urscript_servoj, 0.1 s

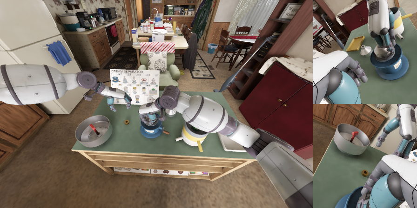R joints 69 34 -59 118 59 -71 2, 572 54 925, 0 0 -100, 37 93 0, 3, tips 21 41 153, 24 73 155, 9 56 79. L joints 120 62 -115 108 109 -39 -34, 654 228 963, 0 0 -100, -38 92 0, 60, tips 21 -18 153, 30 -98 154, 6 -98 155. Torso joints 490. Base. Head 0 45. Camera 191 0 1458, 71 0 -71, 0 -100 0
servoj([1.2009, 0.5867, -1.0377, 2.0606, 1.0237, -1.2361, 0.0336]) # right
rq_move(249) # right
set_thumb([0.021, 0.041, 0.153]) # right
set_index([0.024, 0.073, 0.155]) # right
set_middle([0.009, 0.056, 0.079]) # right
servoj([2.0996, 1.0814, -2.0035, 1.8868, 1.9109, -0.6864, -0.6010]) # left
rq_move(126) # left
set_thumb([0.021, -0.018, 0.153]) # left
set_index([0.030, -0.098, 0.154]) # left
set_middle([0.006, -0.098, 0.155]) # left
set_torso([0.490])
set_base([0.000, 0.000, 0.0000])
set_head([0.0016, 0.7840])

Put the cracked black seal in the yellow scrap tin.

servoj([1.2083, 0.5855, -1.0339, 2.0644, 1.0301, -1.2449, 0.0382]) # right
rq_move(255) # right
set_thumb([0.022, 0.048, 0.150]) # right
set_index([0.025, 0.066, 0.152]) # right
set_middle([0.006, -0.099, 0.155]) # left
set_base([0.000, 0.000, 0.0001])
